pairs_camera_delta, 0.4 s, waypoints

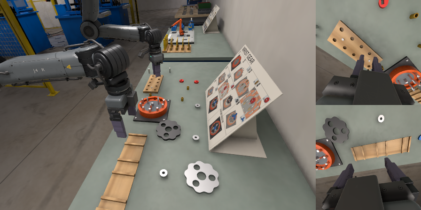R -101 57 525, 7 80 59, -18 60 -78, 94. L -6 -188 952, 8 81 59, 39 52 -76, 27. Base. Camera 506, -7 -80 -59

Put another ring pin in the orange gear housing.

R: position x=+0 y=+0 z=+0 rotation rx=-0.1 ry=+0.0 rz=+0.0 | L: position x=-19 y=-86 z=+119 rotation rx=+0.4 ry=-0.1 rz=+0.0 | base forward=+0 left=+0 turn_left=+0.0
